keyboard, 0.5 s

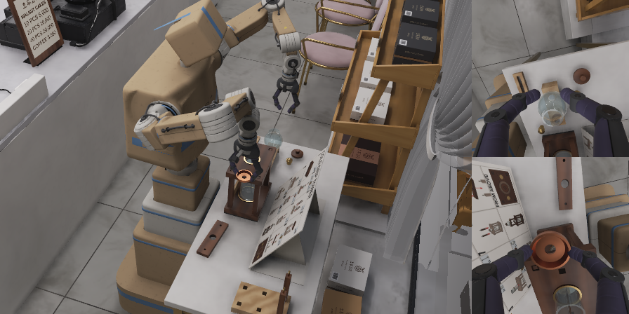R 94 1231 1311, 0 100 0, -84 0 54, 46, tips 0 -32 145, 0 31 146. L 271 1293 1787, 0 100 0, 88 0 -47, 26, tips 0 22 146, 0 -21 146. Base. Camera 1483, 3 66 75, 100 -5 0

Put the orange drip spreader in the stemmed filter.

R> d25 r53 w97 x15
